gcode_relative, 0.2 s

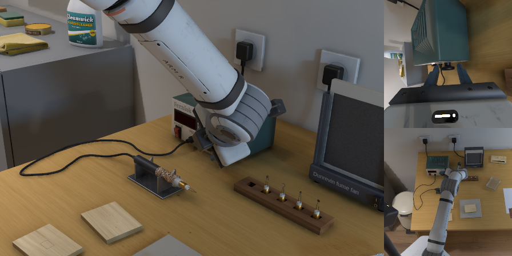R 589 502 42, -15 78 -60, 47 -48 -74, 44. Camera 556 -315 439, 0 91 -41, 100 1 3

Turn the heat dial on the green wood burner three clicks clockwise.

G91 G1 X0.5 Y-4.1 Z2.8
